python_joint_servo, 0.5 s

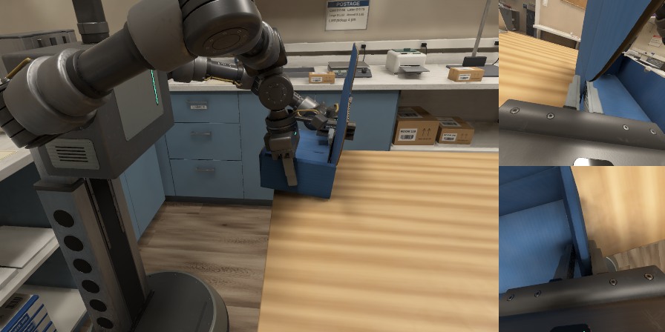R joints 116 8 -114 106 -67 7 13, 517 -71 49, 20 -2 -98, -9 -100 0, 24. L joints 75 32 -111 57 42 68 -75, 624 127 61, -13 -99 1, -99 13 7, 8. Torso joints 676. Base. Camera 533 -710 413, -16 87 -46, 99 16 -4
right.servo_j([2.016, 0.131, -1.981, 1.858, -1.164, 0.128, 0.219])
right.gripper.move(0.024)
left.servo_j([1.309, 0.553, -1.935, 1.003, 0.729, 1.186, -1.304])
left.gripper.move(0.008)
torso.move(0.676)
base.move(0.000, 0.000, 0.000)

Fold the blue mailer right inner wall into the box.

right.servo_j([2.009, 0.138, -1.987, 1.864, -1.160, 0.115, 0.216])
right.gripper.move(0.018)
left.servo_j([1.311, 0.551, -1.940, 0.998, 0.727, 1.189, -1.308])
left.gripper.move(0.005)
